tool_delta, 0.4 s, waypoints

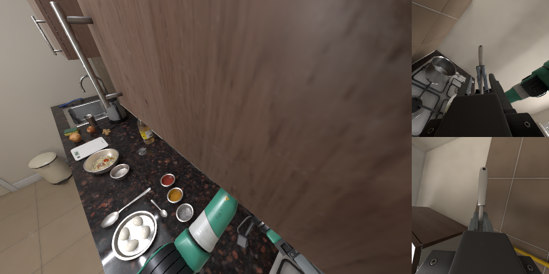R 273 367 -97, 74 -56 37, 47 83 29, 8. L 222 349 -7, 55 12 -83, -45 -79 -42, 40. Base. Camera 772, 0 64 77, 100 0 0

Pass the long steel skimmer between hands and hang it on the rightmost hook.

R529493487489509457492 L500500497500500500505 B500500500
